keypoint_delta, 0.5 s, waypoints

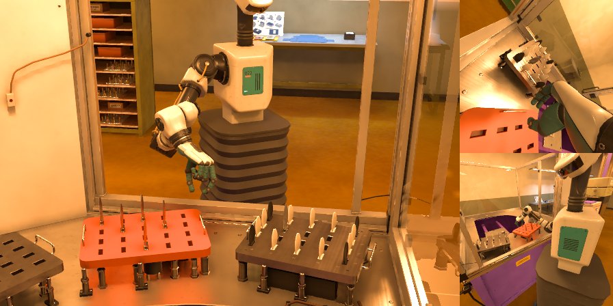R -91 667 1492, -8 95 -29, 95 -1 -31, 26, tips 15 26 124, 24 67 125, 7 67 125, -10 40 66, -22 39 60. Base. Camera 879, 0 35 94, 100 0 0

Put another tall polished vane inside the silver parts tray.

R319505531505500491518501508t500500500r500500500l500500500 B500500500
